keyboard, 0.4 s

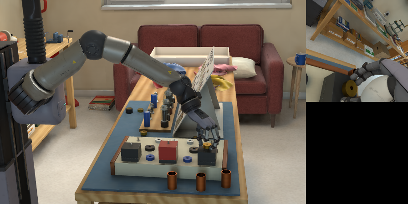R 151 604 1387, 0 100 -1, 72 -1 -70, 32, tips 12 16 105, 20 61 105, 5 61 105, -9 35 49. Base. Camera 718, -1 31 95, 100 3 0

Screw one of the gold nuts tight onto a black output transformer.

> f1 w2 q42 z2 index 0 1 0 middle 0 1 0 ring 0 -1 3
